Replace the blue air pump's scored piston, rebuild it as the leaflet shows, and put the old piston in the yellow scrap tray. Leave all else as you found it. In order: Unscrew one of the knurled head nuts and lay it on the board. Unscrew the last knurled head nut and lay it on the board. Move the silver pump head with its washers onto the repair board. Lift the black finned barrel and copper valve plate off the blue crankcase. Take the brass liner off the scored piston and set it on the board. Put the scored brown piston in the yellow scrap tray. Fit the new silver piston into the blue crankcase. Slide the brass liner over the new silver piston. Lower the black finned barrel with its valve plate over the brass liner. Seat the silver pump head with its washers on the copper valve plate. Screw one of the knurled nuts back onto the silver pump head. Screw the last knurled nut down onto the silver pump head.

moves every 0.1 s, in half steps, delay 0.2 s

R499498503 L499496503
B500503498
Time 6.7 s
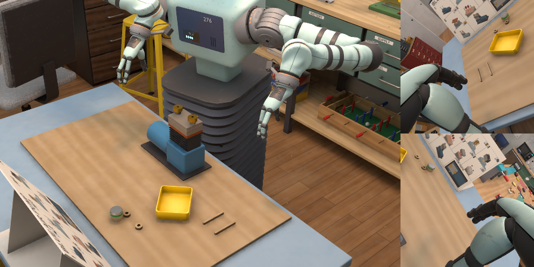C533 R450679604494600501441497419081t513490603i518589604m503589605e399617658 L547688544499600502555498584080t513510603i518411604m503411605e623660599

B500512493
L503498501 B501524486
R510496497 B501535480
B502545474
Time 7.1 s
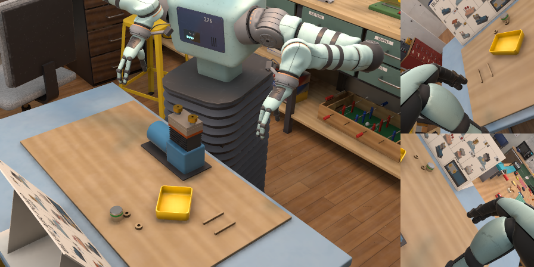C533 R452679603495600501438498421081t513490603i518589604m503589605e403617658 L548687539500600502558498582080t513510603i518411604m503411605e625660594

B502553470
B502559466
B503562464
B504563464
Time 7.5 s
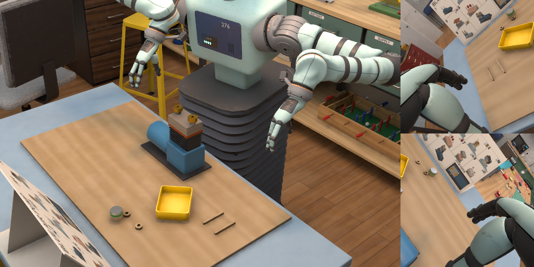C533 R465679593494600502431498428081t513490603i518589604m503589605e420617654 L554688521500600503565498576080t513510603i518411604m503411605e635660570

B503562464
B502558466
B502552470
B502544475
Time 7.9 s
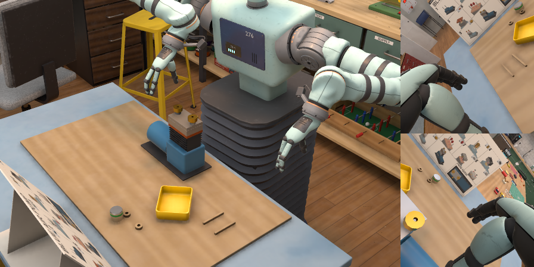C533 R477679581495600503424498435081t513490603i518589604m503589605e439617647 L558688500500600503573498568080t513510603i518411604m503411605e643660540

B501534481
B501523487
B501511493
hold
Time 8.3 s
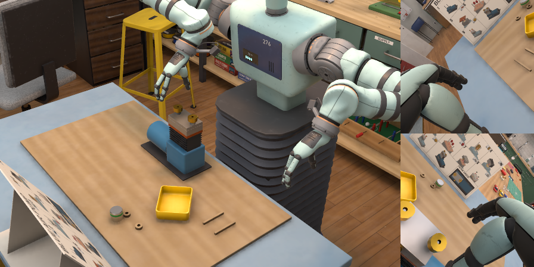C533 R483679575495600503421498439081t513490603i518589604m503589605e449617643 L559688490500600503576498565080t513510603i518411604m503411605e647660523

hold
hold
hold
hold
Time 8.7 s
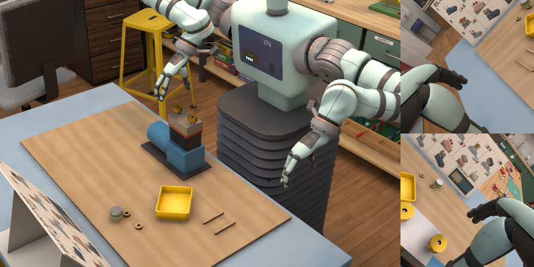C533 R482679576495600503420498440081t513490603i518589604m503589605e449617643 L558687491500600502577498564080t513510603i518411604m503411605e647660522

hold
hold
hold
hold
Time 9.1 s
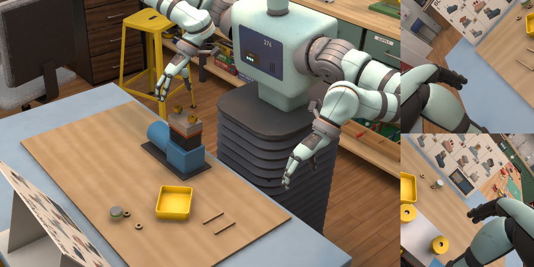C533 R483679575495600503420498440081t513490603i518589604m503589605e449617642 L559688490500600503577498564080t513510603i518411604m503411605e647660522

L497496503
L490498503503500501500e493508492
L481496506504502505500e486518488
L471494509506504505500e473522479
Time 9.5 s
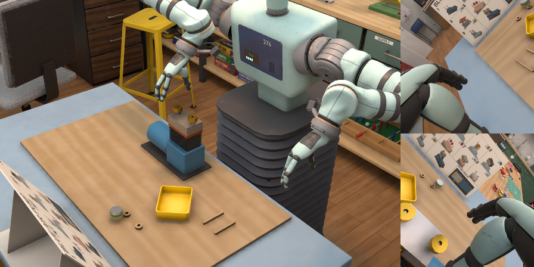C533 R482679576495600503420498440081t513490603i518589604m503589605e449617642 L557688491500600503577498564080t513510603i518411604m503411605e646661521

L460492512506506505500e469522474
L451490517506508506500e457524469
L444484522509510508500e448526466
L436480524508512506500e438522461
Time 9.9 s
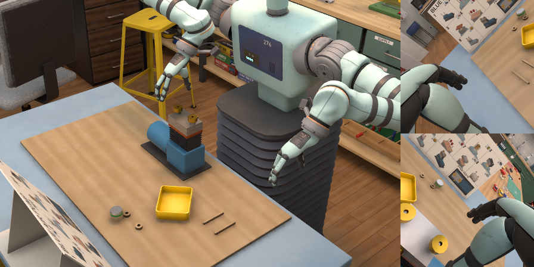C533 R482679576495600503420498440081t513490603i518589604m503589605e449617642 L549687493496600508579498561080t513510603i518411604m503411605e639665516

L429474528506514505500e431514459
L427468533503514503500e424506459
L428462537501516502500e423498461
L430460538499518503500e420490466
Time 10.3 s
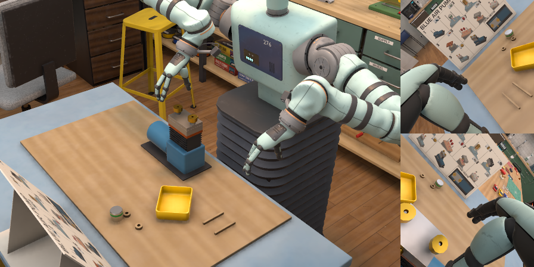C533 R482679576495600503420498440081t513490603i518589604m503589605e450616642 L533682498495599513585497553080t513510603i518411604m503411605e624667507

L437456540496516501500e422482470
L445456540493516498500
L452458536491514497500
L460458531491510499500
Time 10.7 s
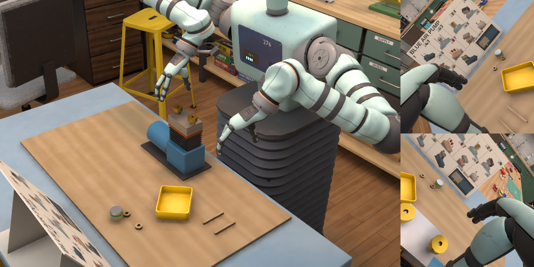C533 R482679576495600503420498440081t513490603i518589604m503589605e450617642 L517673507498600510592498540080t513510603i518411604m503411605e607662500

L469464528491510499500e453470491
L478472524493508498500e465472494
L486478517496504499500e478480496
L493486511496502499500e487490498
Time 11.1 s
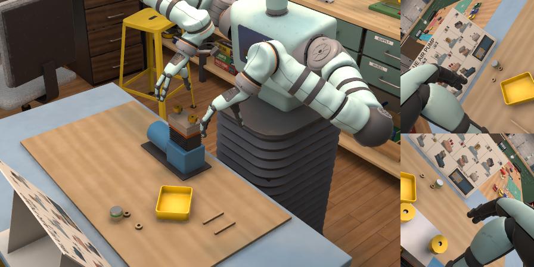C533 R482679576495600503420498440081t513490603i518589604m503589605e450616642 L511666512501600504594498535080t513510603i518411604m503411605e596655497

Le491502499
hold
hold
hold
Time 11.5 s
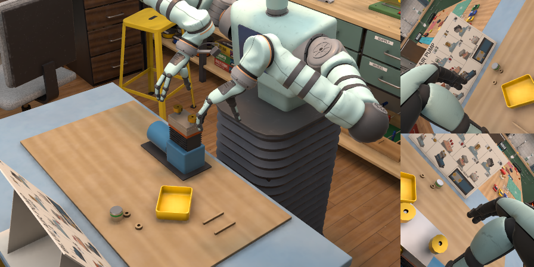C533 R482679576495600503420498440081t513490603i518589604m503589605e450617642 L510665513501600502594498534080t513510603i518411604m503411605e594654497

hold
hold
L501496504
L502494506
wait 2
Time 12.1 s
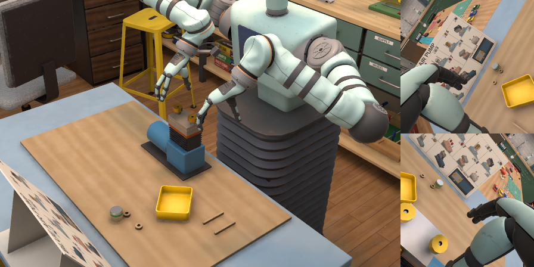C533 R482679576495600503420498440081t513490603i518589604m503589605e450617642 L511665513501600502594498534080t513510603i518411604m503411605e594654497

R501484502
R501470502
R501458504
R501450504
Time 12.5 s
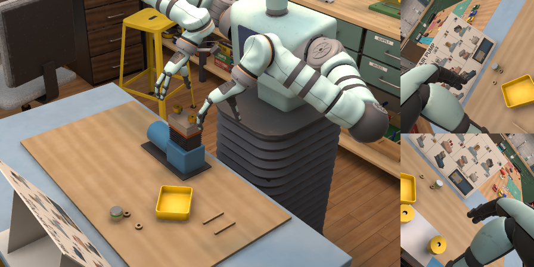C533 R482676576495600503420498440081t513490603i518589604m503589605e450615643 L511665513501600502594498534080t513510603i518411604m503411605e594653497

R501458504
R501472502
R499484503
R499494503
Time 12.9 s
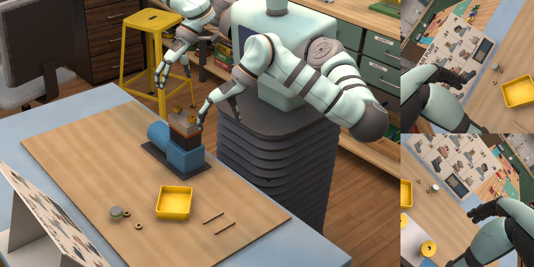C533 R482668576495600503420498440081t513490603i518589604m503589605e452611646 L511665513501600502594498534080t513510603i518411604m503411605e594653497

hold
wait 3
R501496504
R502496506
R502496506
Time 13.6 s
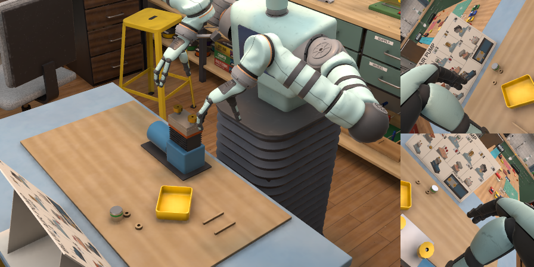C533 R482668576495600503420498440081t513490603i518589604m503589605e452611646 L511665513501600502594498534080t513510603i518411604m503411605e594653497

hold
hold
hold
R503498501499500498500
R507502502500498494500
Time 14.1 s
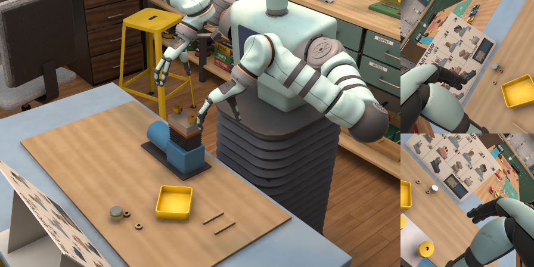C533 R482667576495600503420498440081t513490603i518589604m503589605e452610646 L511665513501600502594498534080t513510603i518411604m503411605e594653497

R514506504501494489500
R520510504499490484500e490512509
R528514504499488475500e489514512
R537514503499486469500e485522513
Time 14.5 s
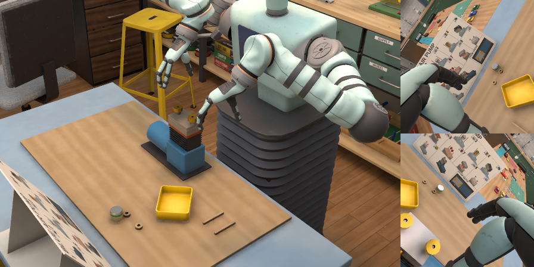C533 R486670576505600503424506435081t513490603i518589604m503589605e450612647 L511665513501600502594498534080t513510603i518411604m503411605e594653497

R545512503496486461500e481532514
R552508505494486454500e481532521
R558500505490486447500e481536525
R564490505487488439500e478540530
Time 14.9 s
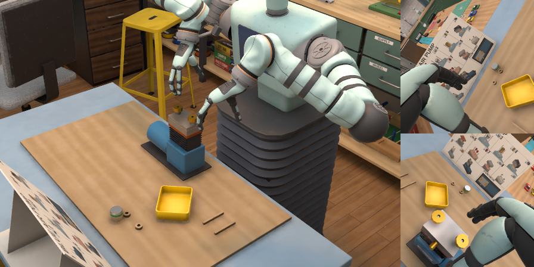C533 R498672577535594502436526427081t513490603i518589604m503590605e447618650 L510665513501600502594498534080t513510603i518411604m503411605e594653497

R566474504483490432500e480544531
R563456501479494427500e478546538
R554438498477502419500e480550538
R536418495473510414500e483550545 L501496502
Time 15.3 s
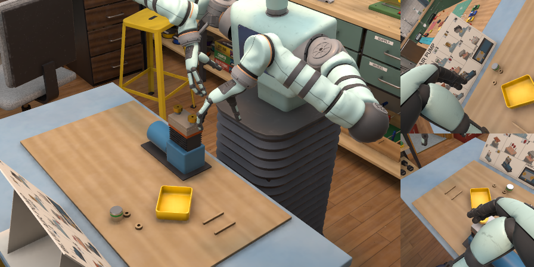C533 R513663576577564494459542419081t513490603i518589604m503590605e443626657 L511664513501600502594498534080t513510603i518411604m503411605e594653497

R510404491470516411500e486550548
R479392488468526410500e490550549
R446392488469538407500e493554550
R409398491471546406500e496552554
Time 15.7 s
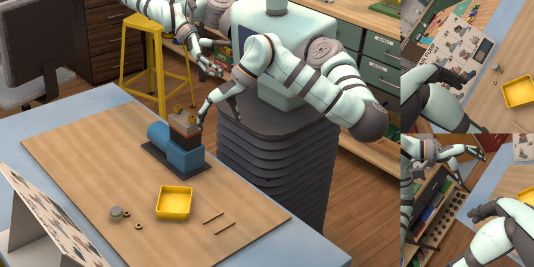C533 R515643573597509476475545415081t513490603i518589604m503590605e440635667 L510664513501600502594498534080t513510603i518411604m503411605e594653497

R370412494473556406500e500550552
R337432502479564400500e503546549
R311460513488568388500e504538547
R303488526494562372500e506530534
